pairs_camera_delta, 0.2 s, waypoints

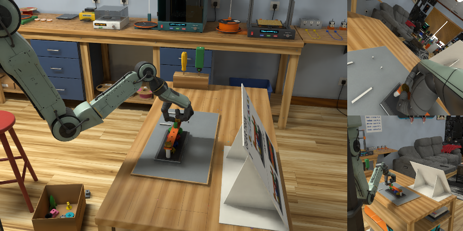R 18 28 1375, 0 89 46, 100 -4 7, 9, tips 24 36 129, 24 75 131, 8 54 84, -13 51 74. Base. Camera 740, 1 -88 -47

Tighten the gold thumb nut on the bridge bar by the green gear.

position x=+0 y=-1 z=+1 grip=+4 thumb thumb_x=+2 thumb_y=-3 thumb_z=-1 index index_x=+0 index_y=+4 index_z=-1 middle middle_x=+0 middle_y=+0 middle_z=+0 ring ring_x=+0 ring_y=+0 ring_z=-1 | base forward=+0 left=+0 turn_left=+0.0
